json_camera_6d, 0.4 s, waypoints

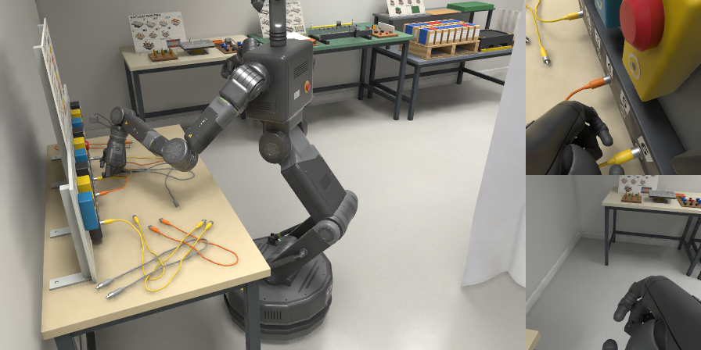R -196 -471 2202, -53 80 29, -24 -46 85, 12, tips 17 28 106, 17 66 108, 6 44 74, -10 40 66, -21 39 60. L -598 -12 1702, -57 63 53, -32 -76 57, 12, tips 17 -28 107, 17 -67 108, 7 -44 74, -10 -41 64, -21 -39 58. Base. Camera 880, -2 -88 -48
{"right": {"position": [-0.196, -0.471, 2.202], "rotation": [-0.816, -0.381, -0.435, -0.238, -0.464, 0.853], "gripper": 0.012, "thumb": [0.017, 0.028, 0.106], "index": [0.017, 0.066, 0.108], "middle": [0.006, 0.044, 0.074], "ring": [-0.010, 0.040, 0.066], "little": [-0.021, 0.039, 0.060]}, "left": {"position": [-0.598, -0.012, 1.702], "rotation": [-0.758, -0.154, -0.634, -0.320, -0.759, 0.567], "gripper": 0.012, "thumb": [0.017, -0.028, 0.107], "index": [0.017, -0.067, 0.108], "middle": [0.007, -0.044, 0.074], "ring": [-0.010, -0.041, 0.064], "little": [-0.021, -0.039, 0.058]}, "base": [0.000, 0.000, 0.000]}

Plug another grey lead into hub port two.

{"right": {"position": [-0.196, -0.471, 2.203], "rotation": [-0.814, -0.387, -0.432, -0.235, -0.461, 0.856], "gripper": 0.012, "thumb": [0.017, 0.028, 0.106], "index": [0.017, 0.066, 0.108], "middle": [0.006, 0.044, 0.073], "ring": [-0.010, 0.040, 0.065], "little": [-0.021, 0.039, 0.060]}, "left": {"position": [-0.600, -0.045, 1.770], "rotation": [-0.810, -0.317, -0.494, -0.229, -0.604, 0.764], "gripper": 0.012, "thumb": [0.017, -0.028, 0.107], "index": [0.017, -0.067, 0.108], "middle": [0.007, -0.044, 0.074], "ring": [-0.010, -0.040, 0.066], "little": [-0.021, -0.040, 0.059]}, "base": [0.000, 0.000, -0.001]}
